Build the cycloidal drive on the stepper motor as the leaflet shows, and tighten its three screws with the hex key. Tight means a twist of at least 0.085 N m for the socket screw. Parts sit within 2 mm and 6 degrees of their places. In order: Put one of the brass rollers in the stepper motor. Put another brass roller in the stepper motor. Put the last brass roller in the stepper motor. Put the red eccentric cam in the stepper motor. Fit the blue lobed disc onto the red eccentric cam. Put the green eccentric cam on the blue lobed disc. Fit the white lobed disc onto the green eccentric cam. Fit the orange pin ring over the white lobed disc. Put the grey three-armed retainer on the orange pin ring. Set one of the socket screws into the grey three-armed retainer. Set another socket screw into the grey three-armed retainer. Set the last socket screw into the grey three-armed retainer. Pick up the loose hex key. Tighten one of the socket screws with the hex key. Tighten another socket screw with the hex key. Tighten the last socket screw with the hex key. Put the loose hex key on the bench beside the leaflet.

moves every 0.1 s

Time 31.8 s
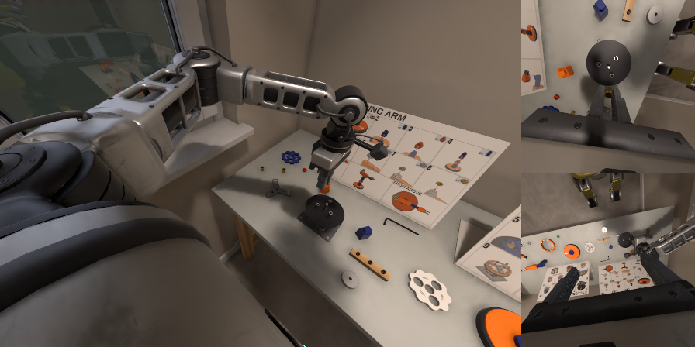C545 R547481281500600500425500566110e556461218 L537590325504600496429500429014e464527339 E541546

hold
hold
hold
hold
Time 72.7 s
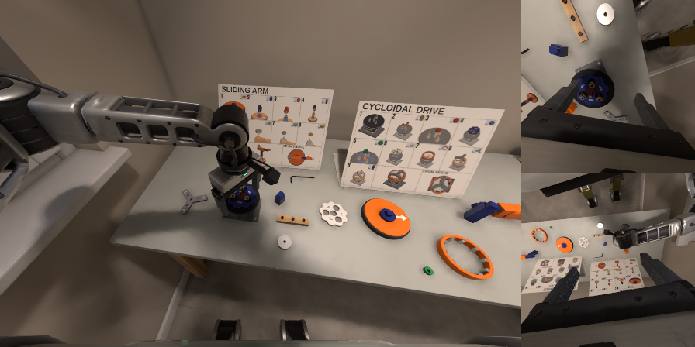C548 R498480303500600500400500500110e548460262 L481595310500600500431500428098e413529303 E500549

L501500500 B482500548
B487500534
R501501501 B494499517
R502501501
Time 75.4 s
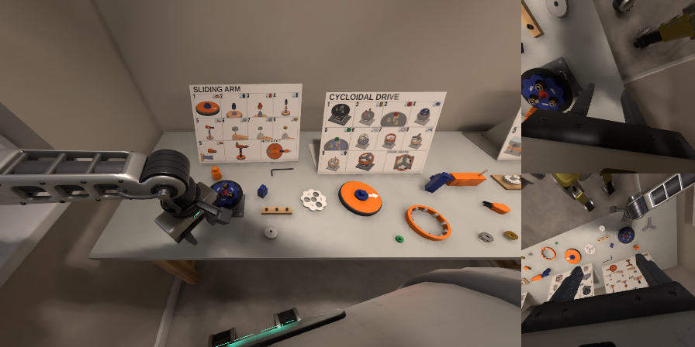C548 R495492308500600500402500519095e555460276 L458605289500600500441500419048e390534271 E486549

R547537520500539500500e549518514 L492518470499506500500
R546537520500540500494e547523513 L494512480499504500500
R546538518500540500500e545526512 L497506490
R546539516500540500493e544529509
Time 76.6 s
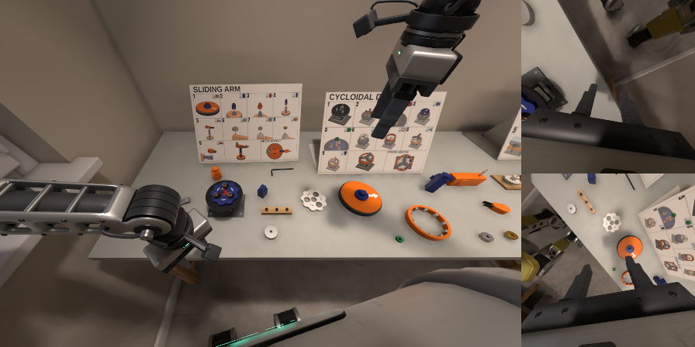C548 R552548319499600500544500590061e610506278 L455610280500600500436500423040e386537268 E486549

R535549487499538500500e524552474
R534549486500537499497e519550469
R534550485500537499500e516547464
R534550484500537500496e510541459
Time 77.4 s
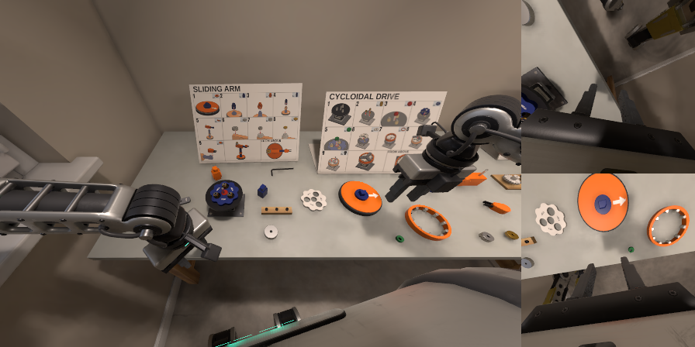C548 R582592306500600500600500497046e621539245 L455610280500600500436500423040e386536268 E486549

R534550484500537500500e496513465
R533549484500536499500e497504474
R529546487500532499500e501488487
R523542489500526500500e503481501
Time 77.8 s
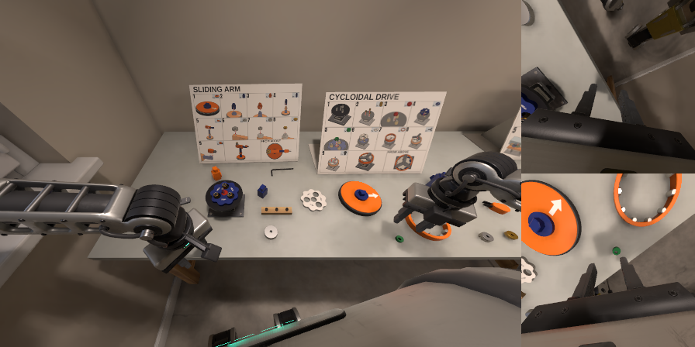C548 R595612300500600499587500451043e620540234 L455610280500600500436500423040e386537268 E486549

R513532494501515500500e503484509
R505522498501505500497e503487512
R501511500
hold
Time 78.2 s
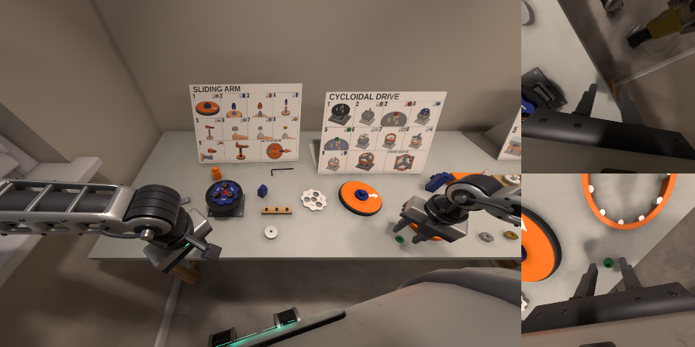C548 R600624298500600500576500435040e621534238 L455610280500600500436500423040e386537268 E486549

hold
R499499501
hold
hold
R500500500
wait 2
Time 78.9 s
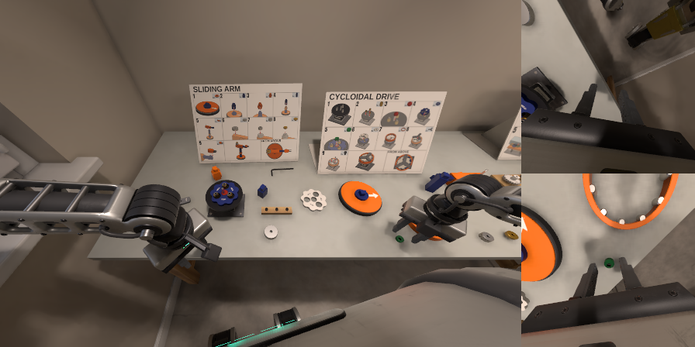C548 R600624298500600500576500435040e621534238 L455610280500600500436500423040e386537268 E486549

R500505499500496500500
R500511498499494500500e501495511
R500512499499495499500e501494514
R500510500e501494511
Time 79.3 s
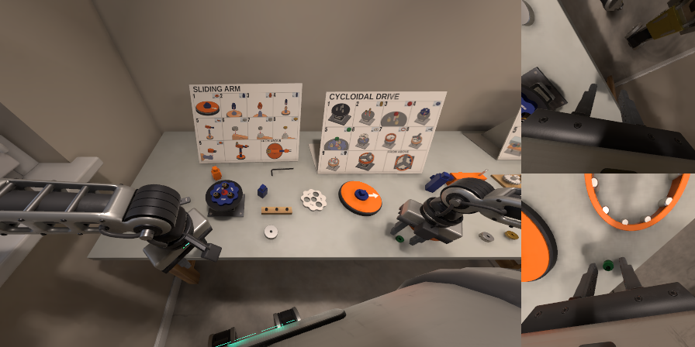C548 R600628297500600499580499440040e622532242 L455610280500600500436500423040e386536268 E486549

R500506500
hold
hold
R500500499500500500460
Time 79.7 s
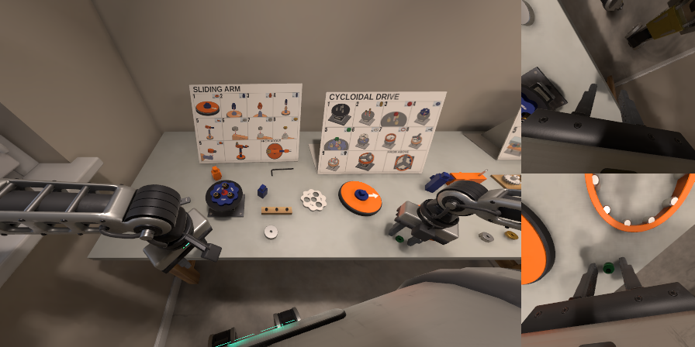C548 R600630297501600500581499441040e622532244 L455610280500600500436500423040e386537268 E486549

hold
hold
hold
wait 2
R500493500500498501500
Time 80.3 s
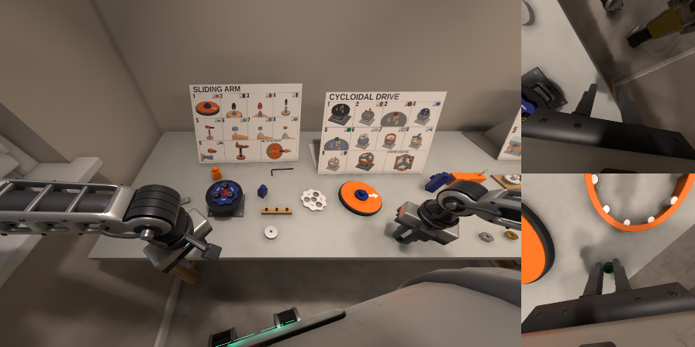C548 R600630297501600500581499441019e622532244 L455610280500600500436500423040e386537268 E486549

R497484501500494501500e500495495
R486479503500485500500
R471479506500477500500
R456483510500472500500
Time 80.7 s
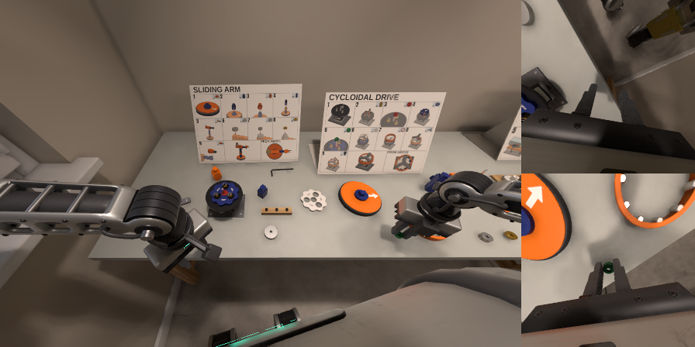C548 R594622299500600500591500459019e622530243 L455611280500600500436500423040e386537268 E486549

R445487512500469500500
R440489513500468500500
R439489513500468500500
R439489512500468500500
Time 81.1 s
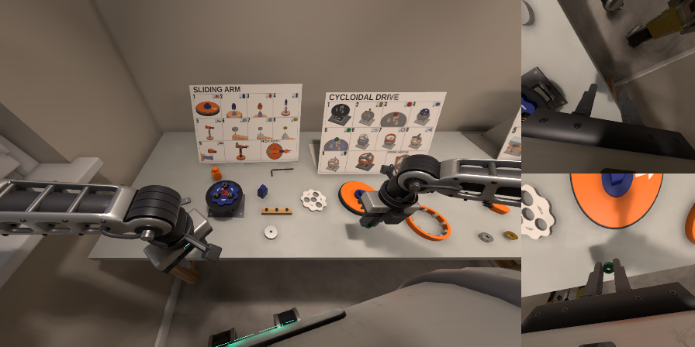C548 R568616304501600500600499506019e619530264 L455611280500600500436500423040e386537268 E486549

R440489512500468501500
R440489512500469501500e469496560
R440489513500468501500
R440489513500468500500
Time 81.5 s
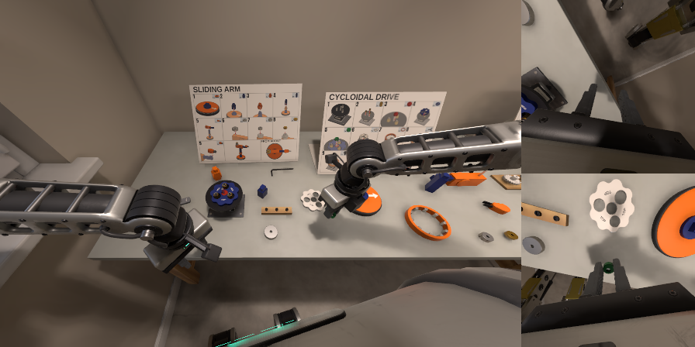C548 R542611310500600500585500552019e606528290 L455610280500600500436500423040e386537268 E486549

R440489512500468500500
R439489512500468501500
R439489513500469501500e446493535
R440489513500469500500e442491530
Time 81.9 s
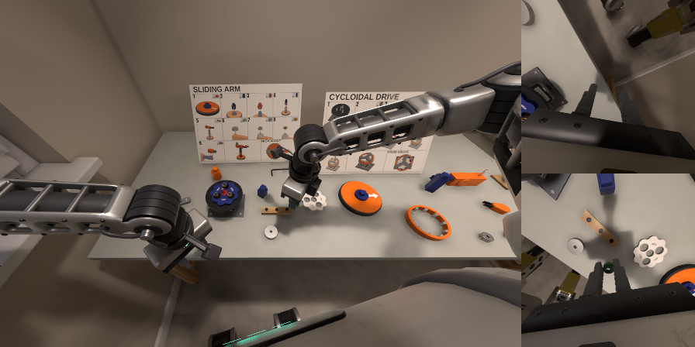C548 R519607314500600500556500583019e583526309 L455610280500600500436500423040e386537268 E486549

R440488513500468500500
R440489512500468501500
R440490512500468501500
R440489513500468501500
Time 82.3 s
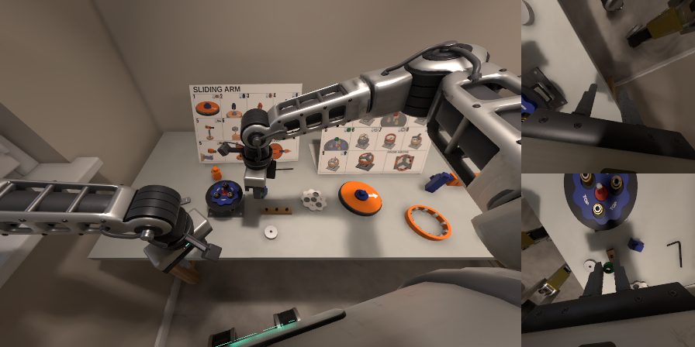C548 R489602321501600500505500600019e557525318 L455610280500600500436500423040e386537268 E486549

R440489512500468501500
R446493511501469500500
R455500509501472500500
R474509506500479501500
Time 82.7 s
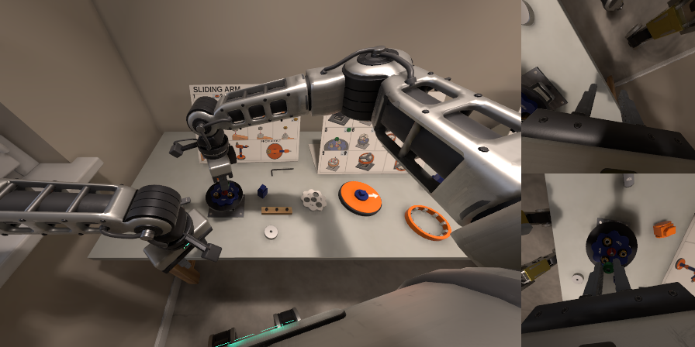C548 R466599325501600500460501592019e535527317 L455610280500600500436500423040e387537268 E486549

R492515503500486501500
R501512502
hold
L500500500
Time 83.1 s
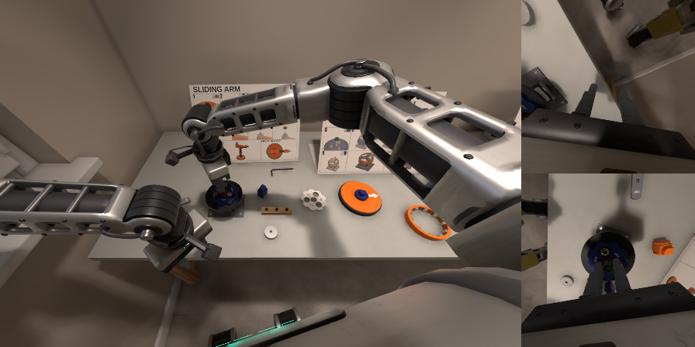C548 R463603326500600500449500586019e532530317 L455610280500600500436500423040e386537268 E486549

R500500500
hold
R500503500501499500500
R500506500501498500500
R500508499
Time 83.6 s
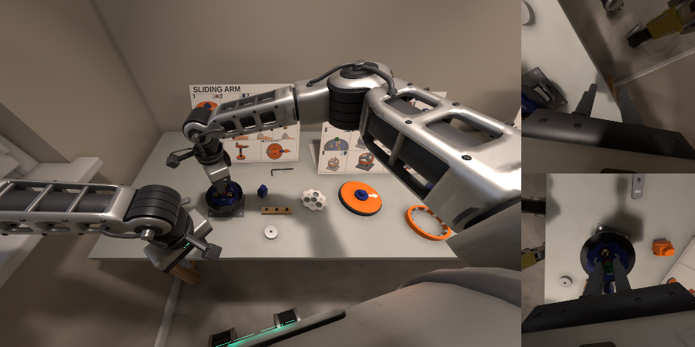C548 R463605326500600501448500585019e532530317 L455610280500600500436500423040e386537268 E486549

R500508499
R500511500
R500510500
R500507500
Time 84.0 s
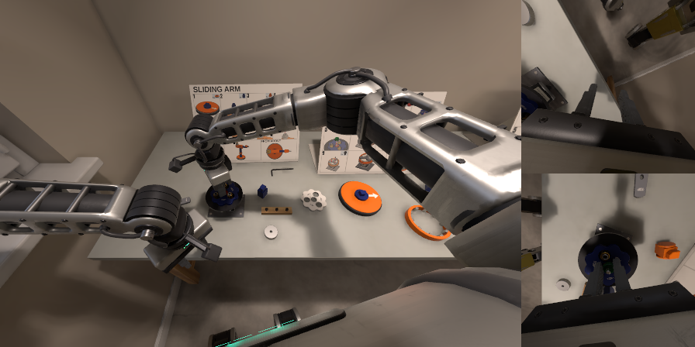C548 R463609326500600501448500585019e532532316 L455610280500600500436500423040e386537268 E486549

R500506500
hold
hold
hold
R500500500500500500510
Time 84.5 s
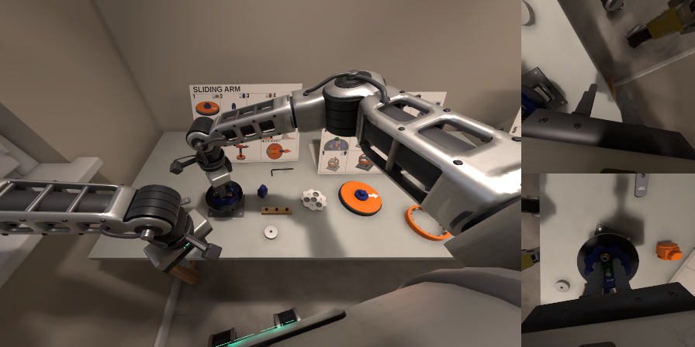C548 R463610326500600501448499585019e532533316 L455610280500600500436500423040e386537268 E486549

R500500500500500500507
hold
hold
hold
hold
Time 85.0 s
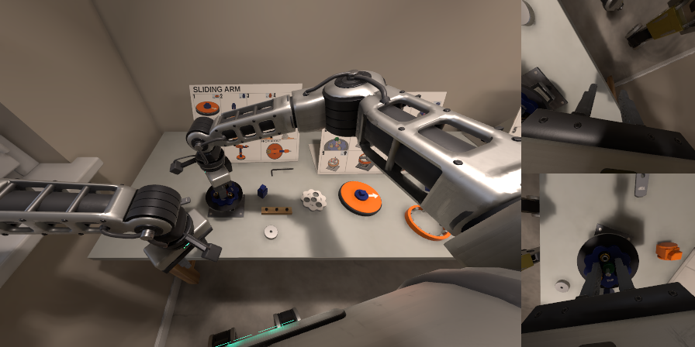C548 R463610326500600501448499585026e532533316 L455610280500600500436500423040e386537268 E486549

R500494500
R500487500500501500506
R502479500500502500500
R507477501500504500516
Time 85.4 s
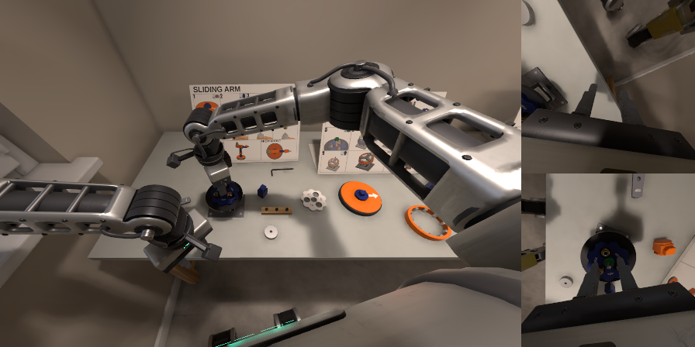C548 R464603326500600501449499586043e533530317 L455610280500600500436500423040e386537268 E486549

R526489502500507500500
R546504504500509500512
R558513505499510500500e552497503
R560515505499510500512
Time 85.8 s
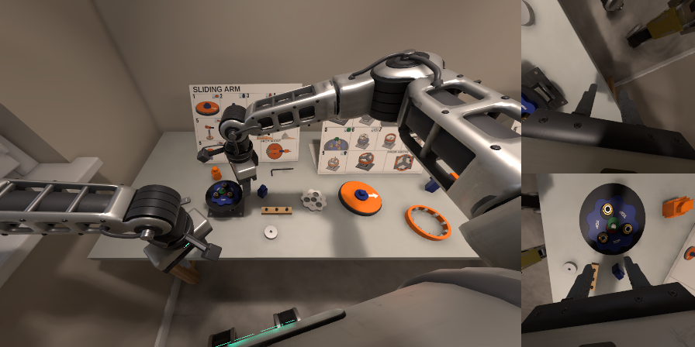C548 R484605327500600500462500592066e549527318 L455610280500600500436500423040e386537268 E486549

R561515504500510500500
R561516505500510500512
R561516505499510499500
R561516505499510499512
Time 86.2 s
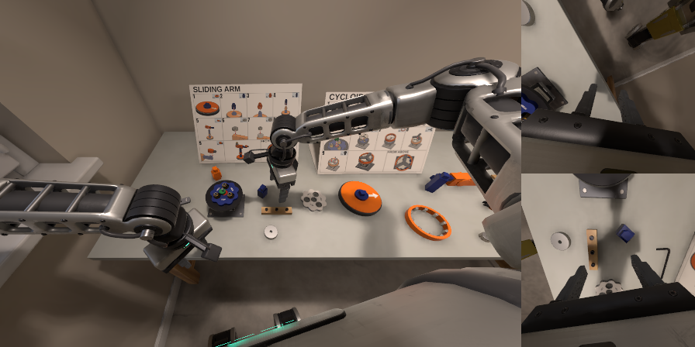C548 R508611329500600500475500597079e573529314 L455610280500600500436500423040e386537268 E486549

R561516504500510500500
R560516504500510500510
R556515504500510499500e535502477
R547516504500509499505e527501480
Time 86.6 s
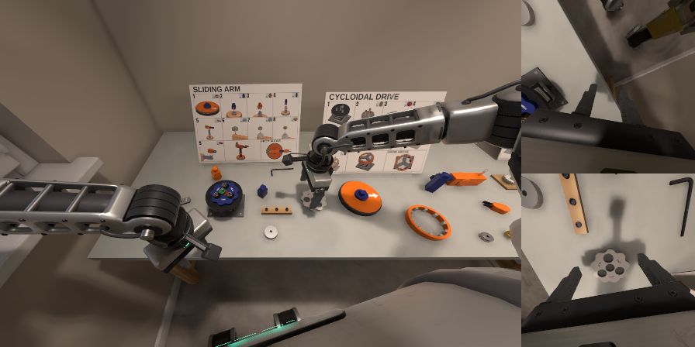C548 R536619331500600500491500600106e592530303 L455610280500600500436500423040e386537268 E486549

R529517503500506500500e514502489
R511518501500504500500e502506498
R501511501
hold
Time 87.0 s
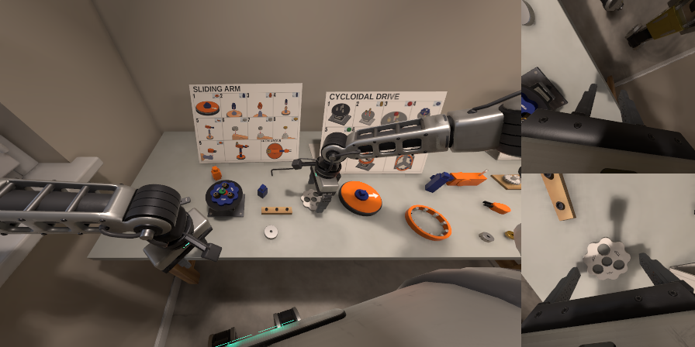C548 R541624332500600500496500600106e595532301 L455610280500600500436500423040e386537268 E486549

hold
hold
R500505499
R501510499
R501512499499501499500
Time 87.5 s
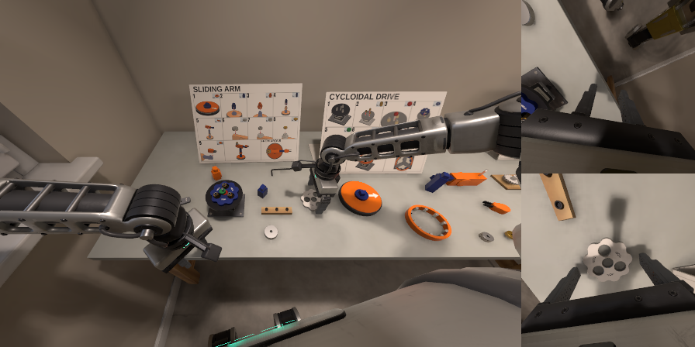C548 R541627331500600500496500600106e594533301 L455610280500600500436500423040e386537268 E486549

R500510500
R500506500500500500500
R500502500
hold
